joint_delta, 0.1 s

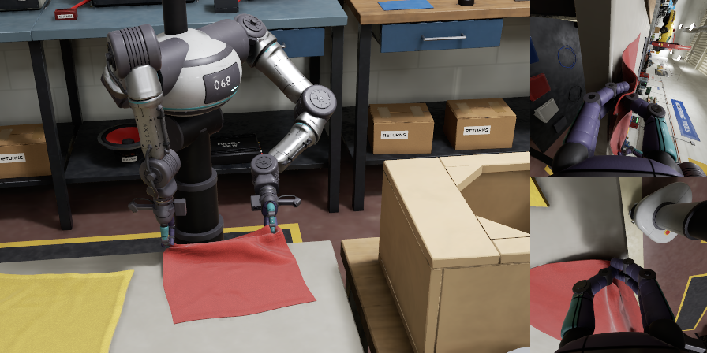R joints 135 26 -17 128 -52 -6 -109, 222 -293 928, -2 2 -100, -65 76 3, 0, tips 0 -4 94, 8 -3 95, -8 -1 96. L joints 56 10 76 91 -26 44 95, 351 -121 915, 67 -67 -31, 22 -22 95, 0, tips 0 3 93, 8 5 94, -8 4 94. Torso joints 405. Camera 1204 -1132 1760, -57 67 -47, 77 64 -2

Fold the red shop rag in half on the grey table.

R654577504525542322479501t500528474i500479483m500476481 L592535502631642565433500t500476479i500519483m500520483
